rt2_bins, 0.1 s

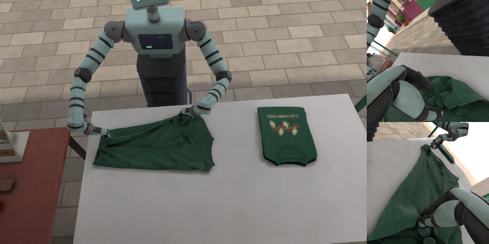R 605 -274 48, 0 7 -100, 5 100 7, 0, tips 12 34 106, 17 44 106, 2 40 106. L 484 174 58, -1 -2 -100, 33 94 -3, 38, tips 13 -14 105, 18 -65 106, 4 -65 106. Base. Camera 1216 211 1284, -50 -4 -87, -2 100 -4

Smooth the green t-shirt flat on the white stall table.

0 128 128 128 128 128 128 255 128 128 128 128 128 128 128 128 128 128 129 125 125 129 126 126 128 128 128 128 128 128 128 128 128 128 128 128
